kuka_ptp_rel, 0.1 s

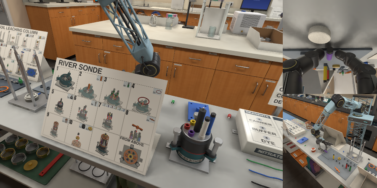R joints 17 66 -24 90 72 68 116, 706 -224 29, 20 62 -76, -94 34 3, 22, tips 0 -24 176, 30 125 156, 0 21 178, -30 125 157. Torso joints 604. Base. Camera 3 -413 480, 86 6 -51, 11 -99 6

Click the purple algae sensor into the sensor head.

GRIP(22.7)
